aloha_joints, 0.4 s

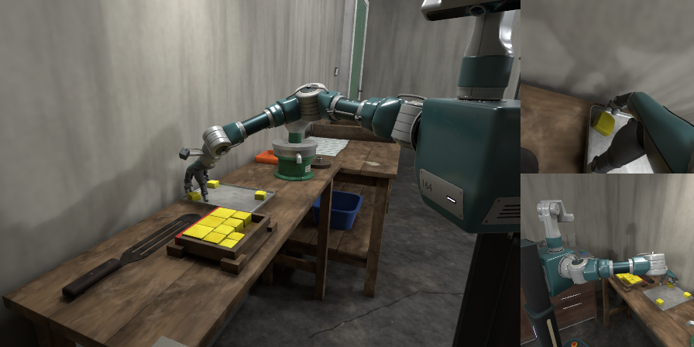R joints 103 57 -124 77 -119 60 -94, 633 -456 32, 1 -1 -100, 63 -78 1, 90, tips 15 -6 125, 24 99 126, 7 99 126, -10 40 66, -21 39 59. Torso joints 604. Base. Camera 479 551 418, -6 -95 -30, -100 6 0
[1.794, 0.999, -2.159, 1.352, -2.071, 1.042, -1.649, 0.93, 0.015, -0.006, 0.125, 0.024, 0.099, 0.126, 0.007, 0.099, 0.126, -0.010, 0.040, 0.066, -0.021, 0.039, 0.059, 0.604, 0.000, 0.000, 0.000]

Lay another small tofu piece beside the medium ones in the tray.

[1.779, 0.995, -2.160, 1.336, -2.081, 1.029, -1.637, 0.74, 0.015, 0.005, 0.125, 0.024, 0.087, 0.126, 0.007, 0.087, 0.125, -0.010, 0.040, 0.066, -0.021, 0.039, 0.059, 0.604, 0.000, 0.000, 0.000]
